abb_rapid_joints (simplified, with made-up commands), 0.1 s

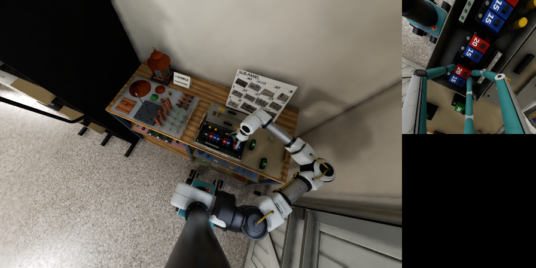R joints 91 44 -86 110 -93 92 -113, 459 -111 82, 1 1 -100, 100 -3 1, 30, tips 0 -43 201, 10 6 201, -8 6 202. Torso joints 310. Base. Camera 89 13 990, 35 14 -93, 36 -93 0
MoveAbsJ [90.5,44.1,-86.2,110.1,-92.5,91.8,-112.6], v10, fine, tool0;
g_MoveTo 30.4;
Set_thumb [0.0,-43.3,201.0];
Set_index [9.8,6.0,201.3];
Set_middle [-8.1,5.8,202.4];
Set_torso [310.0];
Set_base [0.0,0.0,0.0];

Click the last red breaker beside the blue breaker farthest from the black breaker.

MoveAbsJ [90.7,44.2,-86.0,110.7,-92.4,92.0,-112.4], v30, fine, tool0;
g_MoveTo 15.4;
Set_thumb [0.0,-22.9,198.3];
Set_index [6.6,-10.8,197.3];
Set_middle [-1.6,-10.1,198.4];
Set_base [0.2,0.1,0.0];
